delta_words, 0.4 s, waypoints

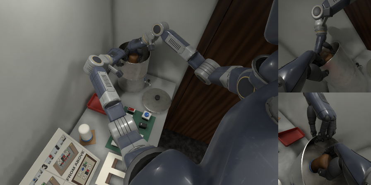R 32 695 732, 0 100 1, -99 0 14, 44, tips 15 18 124, 21 76 126, 3 78 126, -13 69 122, -28 87 110. L -24 667 667, 24 89 40, -46 46 -76, 0, tips 15 -39 124, 21 -53 125, 4 -56 124, -12 -66 121, -26 -78 109. Base. Camera 1638, 7 81 58, 100 -9 0

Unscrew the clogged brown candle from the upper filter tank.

R right 2 near 2 tipnear 1 ccw 12 close 14t503537487i499476494m502485496r500497499l500501500 L down 1 away 2 tipright 1 close 1t507475489i500509496m500512493r499504499l498502500 B500500500
